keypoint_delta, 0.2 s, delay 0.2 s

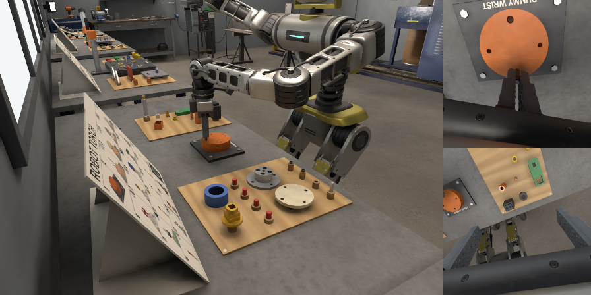R -114 96 1207, 0 100 0, -30 0 96, 110. L -62 389 909, 0 100 0, 12 0 -99, 6. Base. Camera 1236, -1 44 90, 100 2 0

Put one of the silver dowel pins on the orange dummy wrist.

R500500500 L500504500499500506501500494 B500500500
